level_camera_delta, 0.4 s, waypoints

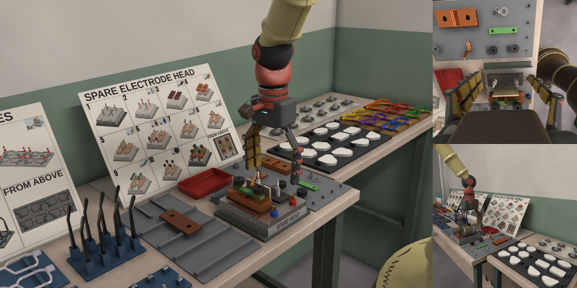R 109 433 866, 0 100 0, 67 0 -74, 112. Base. Camera 1342, -2 38 92, 100 5 0

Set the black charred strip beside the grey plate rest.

R500539500500500500500 B500500500
